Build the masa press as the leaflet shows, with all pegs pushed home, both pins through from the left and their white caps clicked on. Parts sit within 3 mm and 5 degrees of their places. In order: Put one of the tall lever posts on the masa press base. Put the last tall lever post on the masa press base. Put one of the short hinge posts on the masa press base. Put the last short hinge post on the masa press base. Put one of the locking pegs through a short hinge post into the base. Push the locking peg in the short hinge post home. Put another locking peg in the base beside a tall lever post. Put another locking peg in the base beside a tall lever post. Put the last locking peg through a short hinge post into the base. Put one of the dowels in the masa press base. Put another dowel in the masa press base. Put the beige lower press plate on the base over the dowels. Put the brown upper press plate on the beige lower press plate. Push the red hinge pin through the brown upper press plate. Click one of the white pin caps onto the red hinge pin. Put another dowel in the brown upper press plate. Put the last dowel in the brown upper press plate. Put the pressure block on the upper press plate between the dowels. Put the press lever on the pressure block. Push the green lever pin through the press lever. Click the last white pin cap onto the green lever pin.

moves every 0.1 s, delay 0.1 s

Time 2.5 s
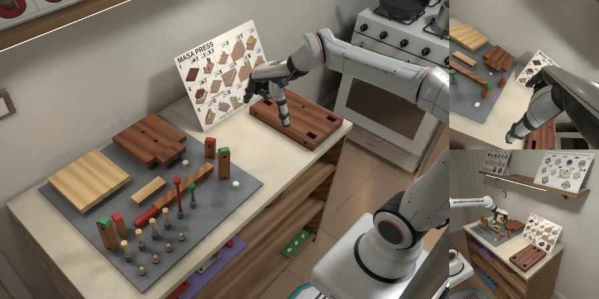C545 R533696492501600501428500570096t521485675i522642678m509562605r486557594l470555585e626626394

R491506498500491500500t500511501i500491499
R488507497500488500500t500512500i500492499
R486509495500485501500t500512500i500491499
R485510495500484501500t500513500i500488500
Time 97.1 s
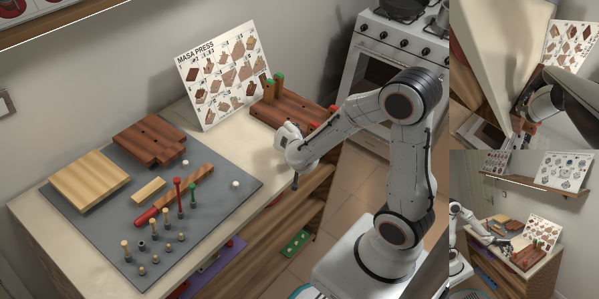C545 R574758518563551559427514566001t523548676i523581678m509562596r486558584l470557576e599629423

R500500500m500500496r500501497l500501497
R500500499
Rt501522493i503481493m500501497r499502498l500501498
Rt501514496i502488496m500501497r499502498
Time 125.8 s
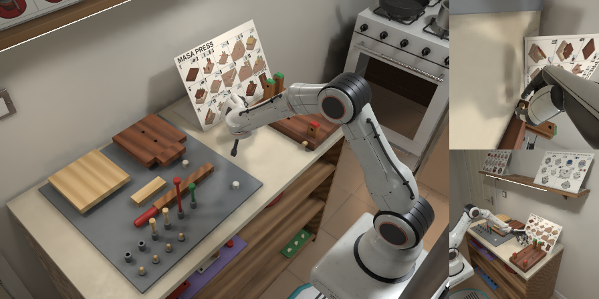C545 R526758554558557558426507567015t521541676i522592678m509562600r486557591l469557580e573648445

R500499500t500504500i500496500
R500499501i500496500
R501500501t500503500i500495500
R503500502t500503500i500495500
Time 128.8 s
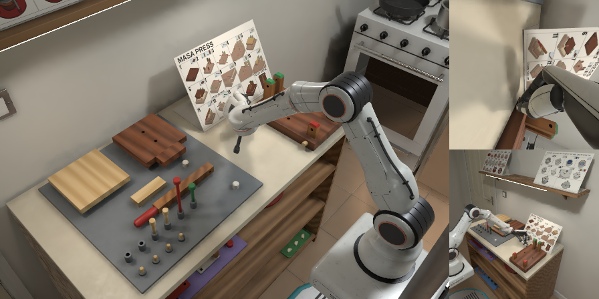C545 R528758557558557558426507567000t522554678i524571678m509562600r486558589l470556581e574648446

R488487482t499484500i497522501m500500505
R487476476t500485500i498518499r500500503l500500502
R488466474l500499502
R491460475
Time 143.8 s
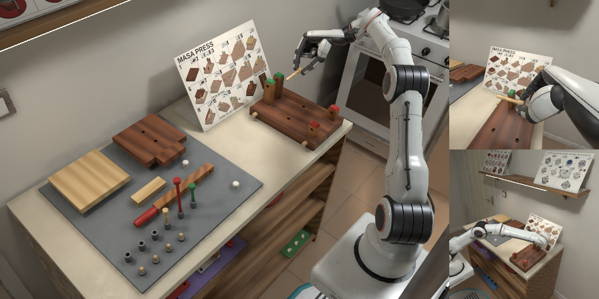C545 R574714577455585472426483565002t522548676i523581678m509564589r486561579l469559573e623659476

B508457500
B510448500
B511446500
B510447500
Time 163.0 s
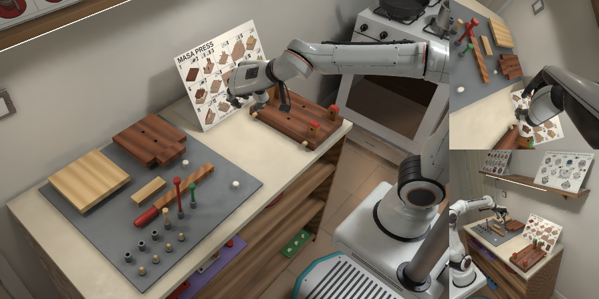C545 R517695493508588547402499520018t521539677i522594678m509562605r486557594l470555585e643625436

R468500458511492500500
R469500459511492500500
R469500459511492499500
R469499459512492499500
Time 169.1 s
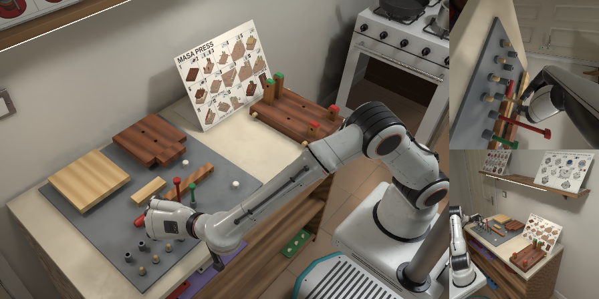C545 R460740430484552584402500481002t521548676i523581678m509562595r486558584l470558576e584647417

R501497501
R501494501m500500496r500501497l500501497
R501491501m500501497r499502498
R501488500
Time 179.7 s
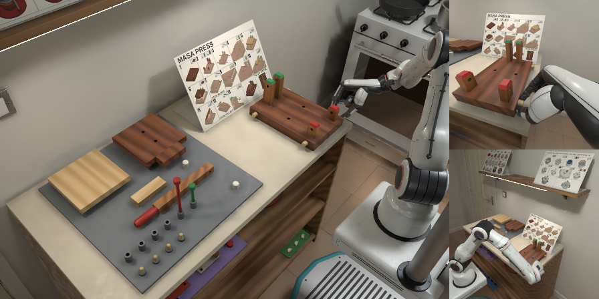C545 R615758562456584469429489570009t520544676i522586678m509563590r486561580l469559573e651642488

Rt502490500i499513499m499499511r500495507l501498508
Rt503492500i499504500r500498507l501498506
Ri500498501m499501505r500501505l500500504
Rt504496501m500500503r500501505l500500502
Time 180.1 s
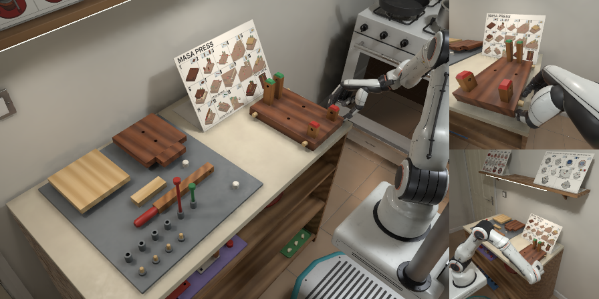C545 R614758562456584469429489570022t519536676i521597678m509562601r486558590l469556581e651642488

Ri500496500m500500503l500500503
Rm500500504r500498503l501499503
Rt502503501m500500503
Rt502504501
R500500498t502501500
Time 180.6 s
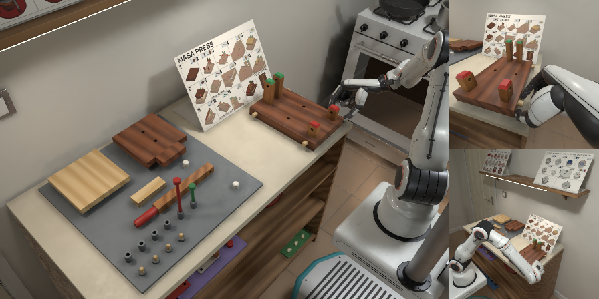C545 R614757562456584469429489570020t519537677i522594678m509562605r486557594l470555585e651642488

R501500500t503510498i501489498m500500498r500501498l500500498
R502499502t503517496i502482496m500499495r500500496l501500496
R505498504i502485496r500500496l501501496
R506499506t500494502i499510502m500501503r500500502l500500502
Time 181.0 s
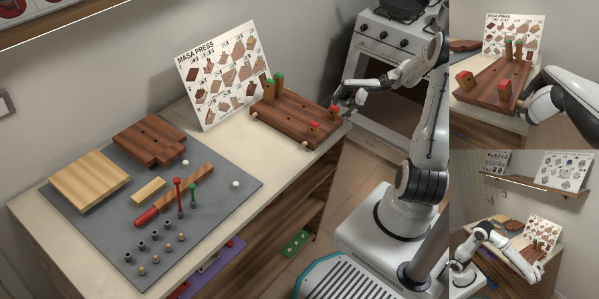C545 R616757563456584468429489570003t522547675i523582676m509561601r486557590l470556581e652642488

R507499507t499491502i498513502m500500503r500500503l500500503
R506499506t500490502i498514502m500500503r500500503
R505499504t500497501i499504501m500500501l500500501
R503500501i500499500
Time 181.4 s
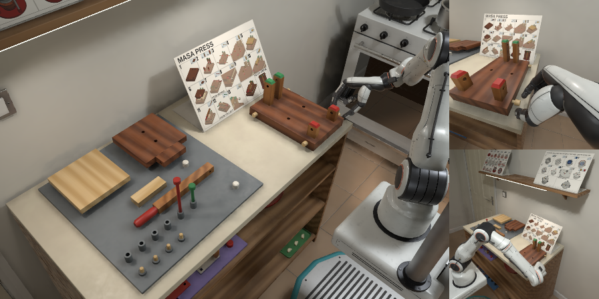C545 R618757565456584468429489570019t521538677i521596678m509561605r486557593l470555584e653644490

R501499500t500502500
hold
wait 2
R501500500t500506500i500495500
R503500501
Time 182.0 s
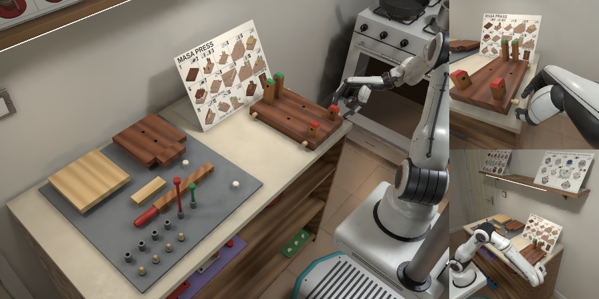C545 R619757566456584468429489570016t521540677i522594678m509561605r486557594l470555585e653644490

R504500502t500506500i500495500
R503500502t500505500i500495500
Rt500505500i501495500
R500499499t500505500i501495500
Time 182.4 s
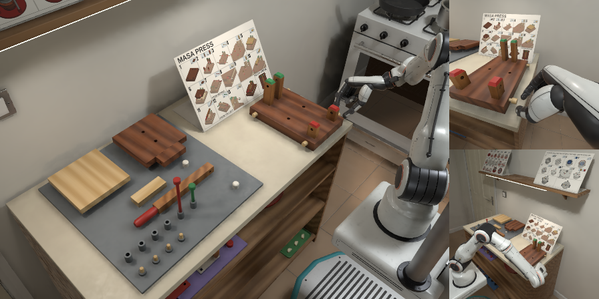C545 R620758567456584468429489570005t522548677i522587678m509562605r486557594l470555585e654645491

R499498498t500505500i501495500
R498498496t500506500i500495500
R496499495t499506500i500495500
R496499495t499506500i500495500
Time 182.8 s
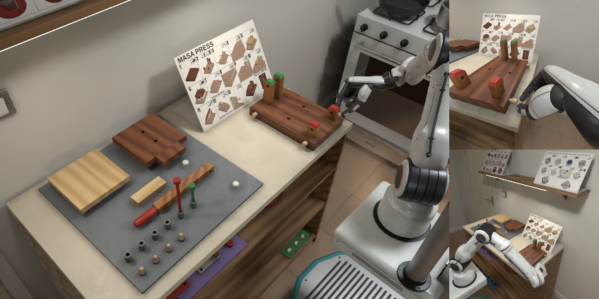C545 R620757566456584468429489570000t522554677i523581678m509562605r486557594l470555585e654644490

R496499496i501494500
R497499496t500502499i500497500
R497500496t501511496i502489496m500500498r500500498l501500498
R497500496t502520493i503481493m500500496r500500496l501501496
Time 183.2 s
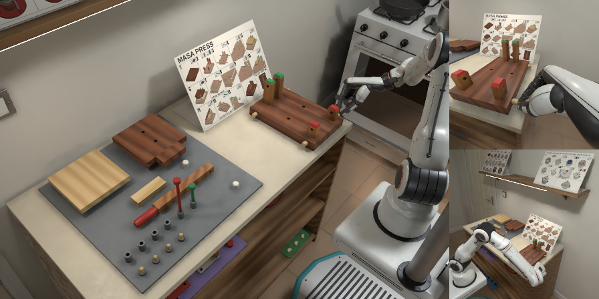C545 R618757565456584468429489570000t521558677i523576679m509562605r486557594l470555585e653643490

Rt503527490i505475489m500500495r500500496
Rt503523491i504478491m500500495r500500496l501501496
R499499499t503524491i504476490m500500495r500500496l501501497
Rt504525490i505475489m500500496r500501496l501501497
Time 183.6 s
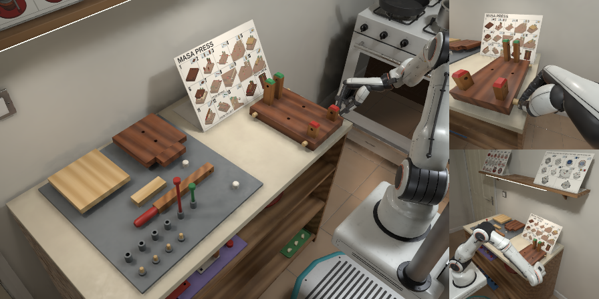C545 R618757564456584469429489570000t521561676i523575678m509562599r486557588l470557579e653643489

R499499498m500500496r500501496l500501497
R498499497m500500496r500501496l500500497
R498499497m500500496r499501496l500501497
R498499497m500500496r499501496l500501497
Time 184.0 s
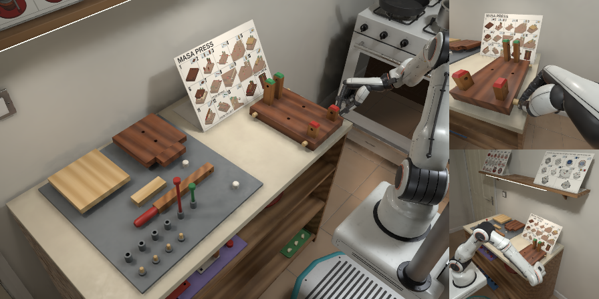C545 R617757564456584469429489570000t521561676i523575678m509562594r486558583l470558575e653643489

Rm500501497r499501497
Rr500502498l500501498
Rm500502498
Rr500502499
hold
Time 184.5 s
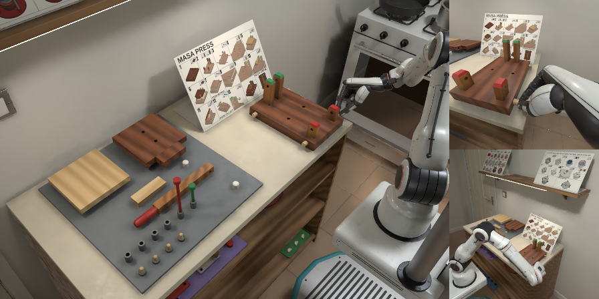C545 R617757564456584469429489570000t521561676i523575678m509564589r486560579l469560572e653643489

hold
R501499502
R503498507
R501498515
R496499520t503525490
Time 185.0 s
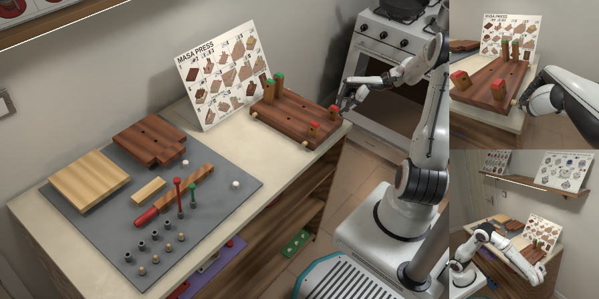C545 R618757568456584468429489570000t521560676i523575678m509564589r486561579l469560572e653645491

R486500523
R478500523501499500500
R474500523
R474499523502500500500
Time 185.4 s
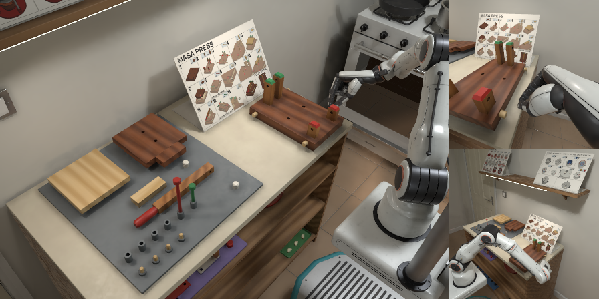C545 R610757578457584467428489569000t521561676i523575678m509564589r486561579l469560572e650650498

R473498523
R472497523
R473498523502500501500
R476498524
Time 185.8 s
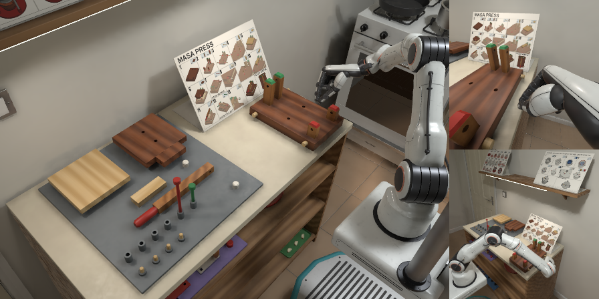C545 R598757588457584468428489568000t521561676i523575678m509564589r486561579l469560572e645655503

R474499525
R474499524
R473499523502500501500
R474499522
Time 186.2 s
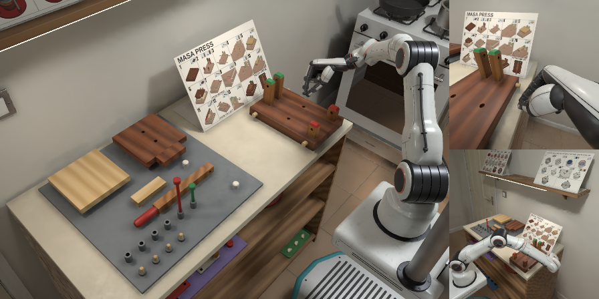C545 R587757599456584468427488567000t521561676i523575678m509564589r486561579l469560572e641663510

R473499519
R473499515502501500500
R479500508
R486500502
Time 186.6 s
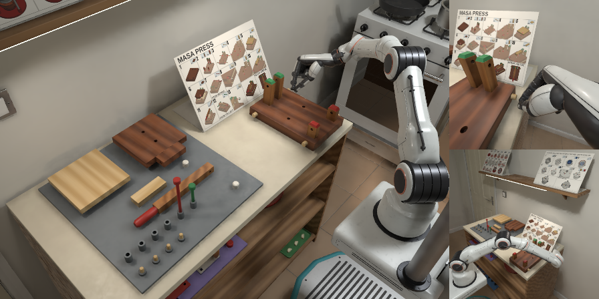C545 R576757606457584468427487567000t521561676i523575678m509564589r486561579l469560572e636669514

R493500499
hold
hold
hold
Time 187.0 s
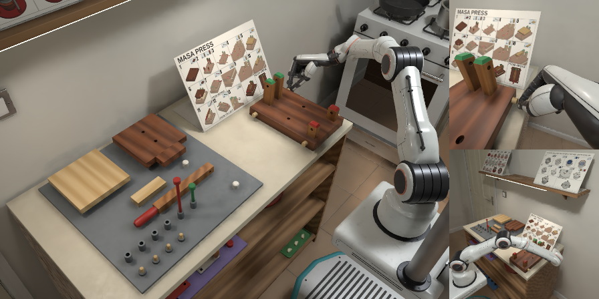C545 R574758606456584469427487567000t521561676i523575678m509564589r486561579l469560572e635668513

hold
hold
R501498499
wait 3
R499499498
R498499497
R498499497
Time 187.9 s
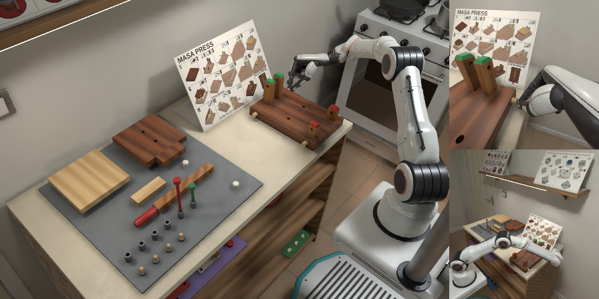C545 R574758606456584470427486568000t521561676i523575678m509564589r486561579l469560572e635668513

R498499497
R498499496
R497499496
hold
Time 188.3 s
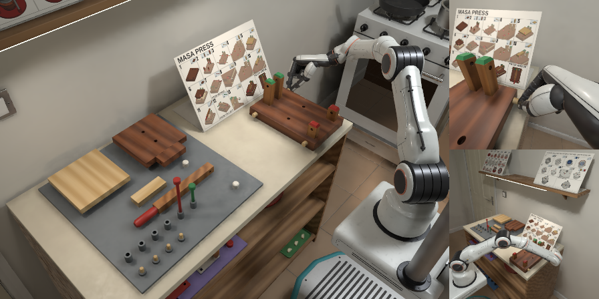C545 R574758605456585470427486568000t521561676i523575678m509564589r486561579l469560572e635667513

hold
R499499497
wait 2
R503493500t503524490i504476490
R508485502t503515493i503485493m500500503r500499502l501499502
R511471498500499497500t500497498i498501498m500497510r500497509l501498507
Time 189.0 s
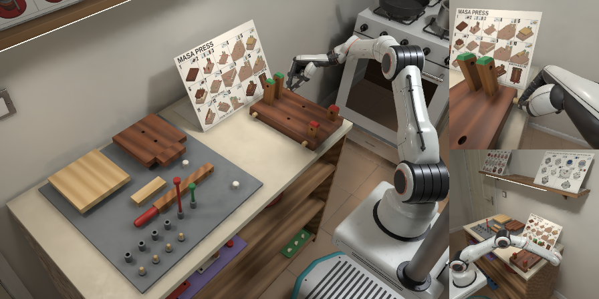C545 R575756606456585470428486568000t523561676i530575679m509564589r486561579l469559572e635666512

R512462492500498492500t498484501i493514501m500499510r500498508l501498508
R511453488500497489500t499484501i497514501m500498511r500499505l501498509
R510451485500496488500i497511500m499500508r500500503
R506452480500496488500i498503499m499499505r500500503l500499504
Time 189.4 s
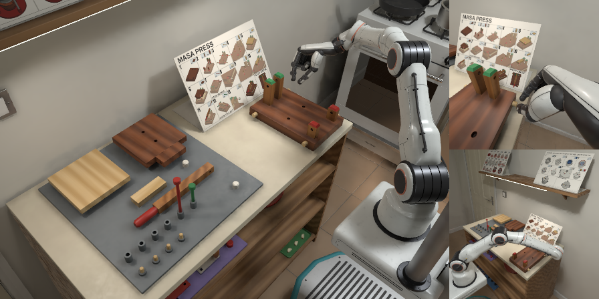C545 R580740602467589469425495566007t521546677i523587679m509562602r486558588l470556582e635656505

R503458475500496488500m500500502r500500503
R497466468501496489500r500500503
R492473461502496491500r500500503
R487482453502496492500r500499502
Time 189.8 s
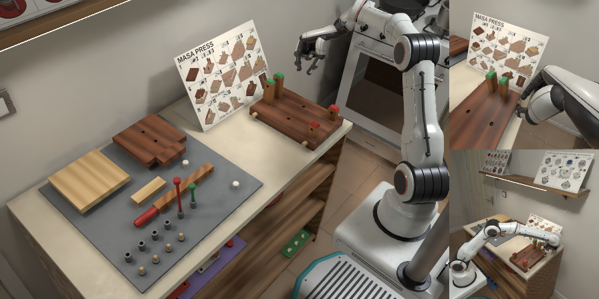C545 R581724591482594470422505562010t521544676i522589678m509562605r486558592l470556585e633643491

R485488447502496492500
R483491446503496493500
R483490447503496493500
R483490446502497493500
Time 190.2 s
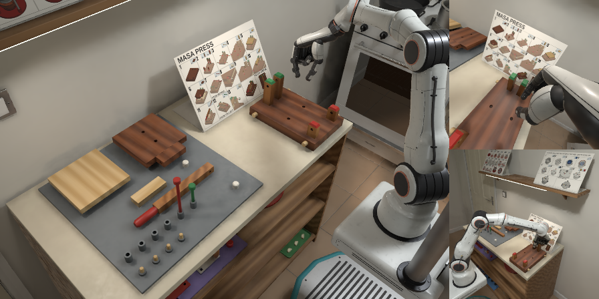C545 R575720570494596474420511559010t521544676i522589678m509562606r486557594l470556585e631632471

R483491448502497494500
R483493449503496494500
R482494449502496495500
R480496450502496496500
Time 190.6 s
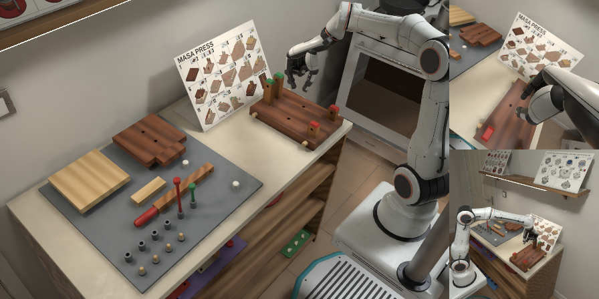C545 R568716548504598479418515556010t521544676i522589678m509562606r486557594l470556585e633626452

R478498451502496497500
R476499451501496497500
R475500453500497498500
R475500455501497499500
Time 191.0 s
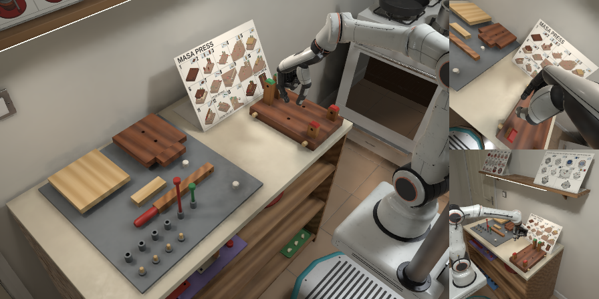C545 R559716527510598483416518552010t521544676i522589678m509562606r486557594l470556585e638625440

R475500453501496499500
R475500452501496499500
R476501453500497499500
R475501453500497499500
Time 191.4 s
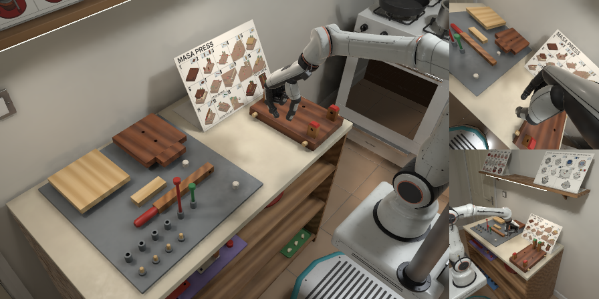C545 R548716506513598486414518548010t521544676i522589678m509562606r486557594l470556585e643625434

R475501454501497499500
R474501453501496500500
R475501452501496500500
R476501453500497499500
